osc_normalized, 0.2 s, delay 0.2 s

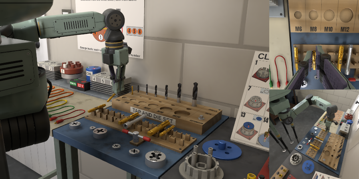R 692 140 114, 7 0 -100, 1 -100 0, 7. Base. Camera -40 -521 416, 75 59 -30, 62 -78 1

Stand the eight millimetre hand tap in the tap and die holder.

[0.157, 0.003, 0.043, 0.007, -0.242, 0.000, 1.00, 0.000, 0.000, 0.000]
